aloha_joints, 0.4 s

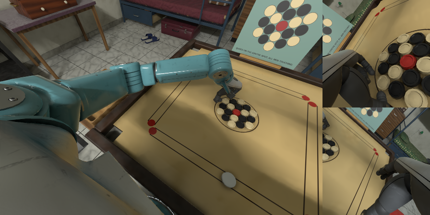R joints 86 50 -46 132 -123 105 -117, 526 -212 870, 0 0 -100, 100 0 0, 96, tips 15 -12 123, 21 106 124, 4 106 125. L joints 78 25 -60 87 42 -69 30, 673 92 706, 0 0 -100, -92 38 0, 26, tips 17 -18 107, 16 -76 108, 6 -44 74. Torso joints 104. Camera 222 49 1143, 44 40 -81, 67 -74 0
[1.358, 0.435, -1.051, 1.517, 0.728, -1.204, 0.529, 0.28, 0.017, -0.018, 0.107, 0.016, -0.076, 0.108, 0.006, -0.044, 0.074, 1.496, 0.873, -0.808, 2.305, -2.140, 1.838, -2.044, 1.00, 0.015, -0.012, 0.123, 0.021, 0.106, 0.124, 0.004, 0.106, 0.125, 0.104]

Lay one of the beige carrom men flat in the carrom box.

[1.348, 0.434, -1.053, 1.511, 0.721, -1.192, 0.527, 0.28, 0.016, -0.018, 0.107, 0.016, -0.076, 0.108, 0.006, -0.044, 0.074, 1.496, 0.873, -0.808, 2.305, -2.141, 1.838, -2.044, 1.00, 0.015, -0.012, 0.123, 0.021, 0.106, 0.124, 0.004, 0.106, 0.125, 0.104]
